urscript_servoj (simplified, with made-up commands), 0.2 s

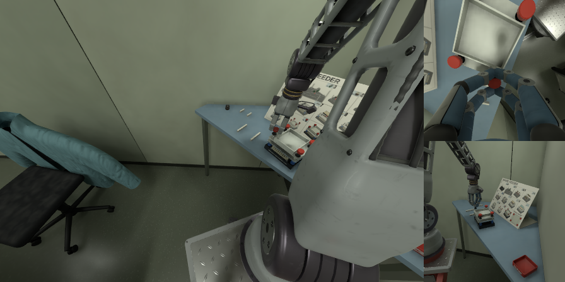R joints 33 14 124 0 42 -163, 652 -232 130, 0 0 -100, -64 76 0, 0, tips 18 -4 146, 18 5 146, -18 5 146, -18 -5 146. Torso joints 355. Base. Camera 307 166 527, 66 -21 -73, -30 -95 0
servoj([0.5828, 0.2471, 2.1711, -0.0017, 0.7276, -2.8528])
rq_move(255)
set_thumb([0.018, -0.004, 0.146])
set_index([0.018, 0.005, 0.146])
set_middle([-0.018, 0.005, 0.146])
set_ring([-0.018, -0.005, 0.146])
set_torso([0.355])
set_base([0.000, 0.000, 0.0000])

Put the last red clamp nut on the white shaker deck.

servoj([0.5854, 0.2479, 2.1759, 0.0037, 0.7160, -2.8650])
set_thumb([0.018, 0.018, 0.132])
set_index([0.018, -0.027, 0.125])
set_middle([-0.018, -0.028, 0.125])
set_ring([-0.018, 0.027, 0.125])
set_base([0.000, 0.000, 0.0004])
